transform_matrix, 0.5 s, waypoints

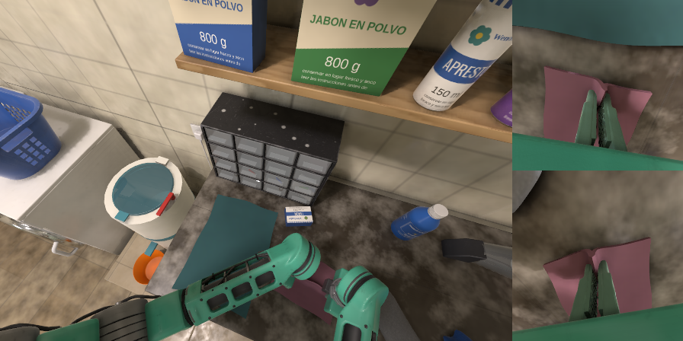R 414 -114 -1, 1 0 -100, -98 -18 -1, 5. L 387 28 -1, 1 0 -100, 98 18 1, 6. Base. Camera 254 44 750, 41 34 -85, 64 -77 0
right matrix: 0.184 -0.983 0.008 0.414 -0.983 -0.184 0.000 -0.114 0.002 -0.008 -1.000 -0.001; gripper: 0.005
left matrix: -0.185 0.983 0.006 0.387 0.983 0.185 -0.003 0.028 -0.004 0.005 -1.000 -0.001; gripper: 0.006
base: 0.000 0.000 0.000

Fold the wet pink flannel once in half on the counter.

right matrix: 0.183 -0.983 0.003 0.414 -0.983 -0.183 0.000 -0.115 0.001 -0.003 -1.000 0.048; gripper: 0.004
left matrix: -0.185 0.983 0.004 0.387 0.983 0.185 -0.001 0.030 -0.001 0.003 -1.000 0.048; gripper: 0.007
